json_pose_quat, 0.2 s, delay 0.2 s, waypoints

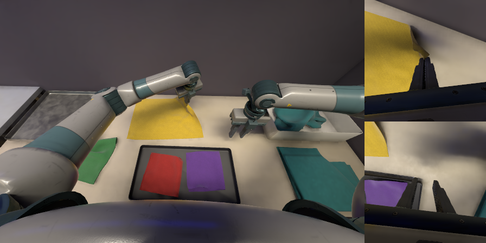R 433 -246 116, 0 1 -100, -1 -100 -1, 39. L 670 -12 90, 30 3 -95, 45 -89 11, 3. Base. Camera 128 0 662, 56 2 -83, 3 -100 0
{"right": {"position": [0.433, -0.246, 0.116], "rotation": [0.003, -1.000, 0.005, -0.001], "gripper": 0.039}, "left": {"position": [0.670, -0.012, 0.090], "rotation": [0.020, 0.960, 0.235, 0.149], "gripper": 0.003}, "base": [0.000, 0.000, 0.000]}

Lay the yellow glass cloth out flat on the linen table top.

{"right": {"rotation": [0.007, -1.000, 0.005, -0.001]}, "left": {"position": [0.637, 0.037, 0.076], "rotation": [0.074, 0.878, 0.442, 0.167], "gripper": 0.002}}
